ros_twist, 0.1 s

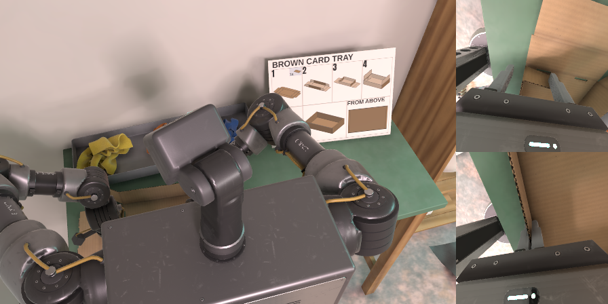R 335 48 21, 2 25 -97, 100 -8 0, 2. L 365 237 47, 0 0 -100, 100 -8 0, 72. Base. Camera -244 54 1203, 59 -14 -79, -25 -97 -2

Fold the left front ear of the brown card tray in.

right_twist: {linear: {x: 0.000, y: 0.000, z: 0.000}, angular: {x: 0.00, y: 0.00, z: 0.00}}
right_gripper: {position: 0.000}
left_twist: {linear: {x: 0.000, y: 0.000, z: 0.000}, angular: {x: 0.00, y: 0.00, z: 0.00}}
left_gripper: {position: 0.072}
cmd_vel: {linear: {x: 0.000, y: 0.000}, angular: {z: 0.00}}
